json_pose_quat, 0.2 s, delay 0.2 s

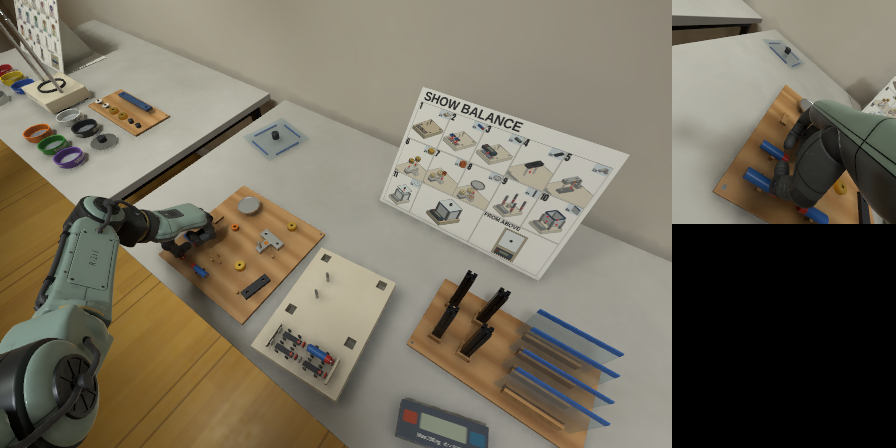R 321 642 11, 0 0 -100, 96 29 0, 11, tips 22 35 129, 23 78 131, 8 53 90, -13 48 80. Base. Camera 347 68 661, 34 50 -79, 80 -60 -3
{"arm": {"position": [0.321, 0.642, 0.011], "rotation": [0.001, 0.598, 0.802, -0.002], "gripper": 0.011, "thumb": [0.022, 0.035, 0.129], "index": [0.023, 0.078, 0.131], "middle": [0.008, 0.053, 0.090], "ring": [-0.013, 0.048, 0.080]}, "base": [0.000, 0.000, 0.000]}

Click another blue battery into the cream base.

{"arm": {"position": [0.314, 0.640, 0.025], "rotation": [0.002, 0.598, 0.802, -0.001], "thumb": [0.022, 0.035, 0.128], "index": [0.023, 0.077, 0.131]}}
